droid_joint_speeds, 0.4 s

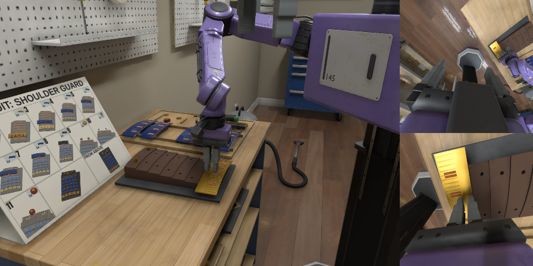R joints 107 35 52 111 75 69 0, 438 -131 49, 0 0 -100, 78 -62 0, 12. L joints 165 7 22 85 19 -102 53, 482 157 435, 0 0 -100, 0 -100 0, 94. Torso joints 738. Base. Camera 762 610 462, -34 -87 -36, -93 36 1

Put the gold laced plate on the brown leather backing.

[0.14, 0.11, 0.02, 0.09, 0.07, 0.09, -0.10, 0.52, 0.03, 0.01, 0.00, 0.03, 0.00, 0.01, 0.00, 0.00, 0.000, 0.000, 0.000, 0.000]
